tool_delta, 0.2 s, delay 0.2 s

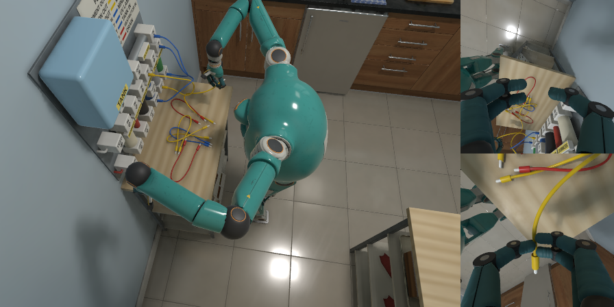R -72 1125 1013, -1 100 0, -72 -1 69, 0, tips 0 -11 130, 12 5 131, -12 5 131. L -264 978 385, -2 98 17, -99 0 -10, 30, tips 0 25 129, 12 -23 130, -12 -23 131. Base. Camera 2109, 0 88 48, 100 0 0

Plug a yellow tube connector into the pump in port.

R501500452500500468500t500508495i500494496m500495497 L500500500500500500501t500500501i500500500m500500500 B500500500
